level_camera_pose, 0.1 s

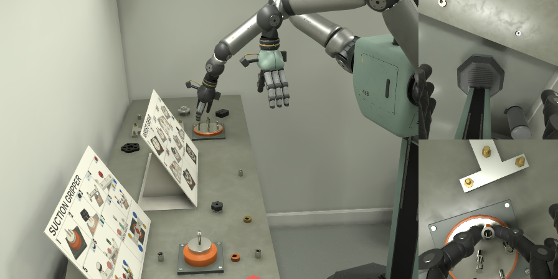R -79 753 1930, -33 94 13, 22 -6 97, 11, tips 0 -16 144, 23 78 145, 0 13 146, -23 78 145. L 163 501 1434, 0 100 0, -29 0 96, 126, tips 0 76 145, 23 -74 147, 0 -74 147, -23 -74 147. Base. Camera 826, -2 41 91, 100 5 0
R480688733467594513522494597011t500500500i500500500m500500500r500500500 L541625609500600500471500596126t500500500i500500500m500500500r500500500 B500500500

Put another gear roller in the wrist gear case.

R480689732467594513522494597000t500506498i500499500m500491496r500499500
